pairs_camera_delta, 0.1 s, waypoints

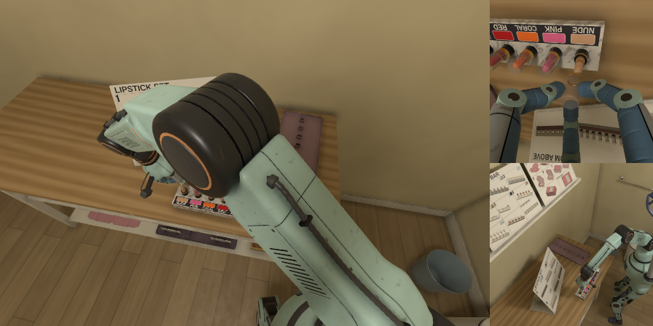R -210 45 712, 22 42 88, -74 -51 44, 16, tips 0 -17 146, 14 8 146, -14 7 146. Base. Head -3 56. Camera 746, 0 -56 -83

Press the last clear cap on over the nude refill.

position x=+1 y=+1 z=+2 rotation rx=+0.1 ry=-0.9 rz=-0.5 grip=-14 thumb thumb_x=+0 thumb_y=+9 thumb_z=-4 index index_x=-11 index_y=-7 index_z=-6 middle middle_x=+10 middle_y=-8 middle_z=-6 | base forward=+0 left=+0 turn_left=+0.0 | head pan=-0.5 tilt=+0.3
